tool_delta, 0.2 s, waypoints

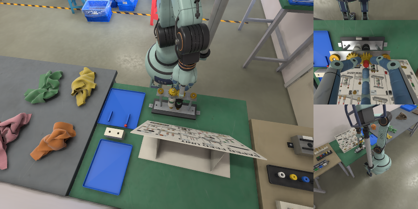R 93 525 358, 0 100 0, 76 0 -65, 25, tips 0 -21 147, 18 10 147, -18 11 146. Base. Camera 1484, -2 88 48, 100 3 0

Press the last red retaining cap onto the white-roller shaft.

R500500484500500500501t500500500i500500500m500500500 B500500500
